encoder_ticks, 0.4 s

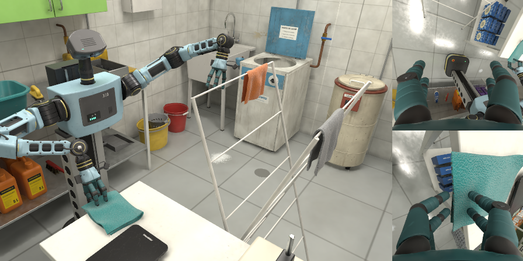R joints 106 77 -121 140 50 -69 80, 429 -264 866, 50 -7 -86, 86 -12 50, 32, tips 18 -22 131, 19 26 131, -19 26 131, -19 -23 131. L joints 143 56 -129 54 -52 112 -78, 468 450 1155, 3 -33 -94, 22 -92 33, 112, tips 19 66 131, 19 -66 131, -19 -66 131, -19 66 131. Torso joints 632. Camera 1311 -775 1701, -54 69 -48, 78 63 2
3254,2928,667,3635,2613,1262,2954,32,18,-22,131,19,26,131,-19,26,131,-19,-23,131,3671,2689,579,2660,1460,3317,1158,112,19,66,131,19,-66,131,-19,-66,131,-19,66,131,632

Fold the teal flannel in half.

3258,2920,675,3621,2631,1264,2943,7,18,-15,131,19,18,131,-19,19,131,-19,-15,131,3671,2688,579,2659,1460,3317,1158,112,19,66,131,19,-66,131,-19,-66,131,-19,66,131,632
